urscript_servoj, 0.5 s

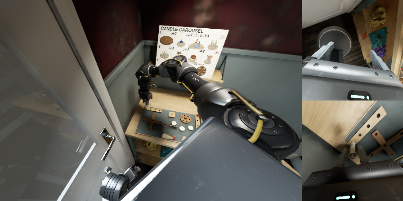R joints 81 32 -110 58 -65 7 24, 609 -381 94, 0 0 -100, -100 -7 0, 32. L joints -5 5 -55 122 0 -100 60, 253 -19 60, 13 -22 -97, 7 -97 23, 110. Torso joints 902. Base. Head -38 47. Camera 114 -50 748, 54 -42 -73, -62 -79 0
servoj([1.4151, 0.5618, -1.9254, 1.0090, -1.1271, 0.1157, 0.4236]) # right
rq_move(181) # right
servoj([-0.0854, 0.0852, -0.9574, 2.1271, -0.0060, -1.7488, 1.0523]) # left
rq_move(0) # left
set_torso([0.902])
set_base([0.000, 0.000, 0.0000])
set_head([-0.6644, 0.8138])

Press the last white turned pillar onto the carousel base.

servoj([1.3915, 0.5504, -1.9287, 0.9804, -1.1048, 0.1154, 0.4120]) # right
set_base([0.000, 0.000, -0.0003])
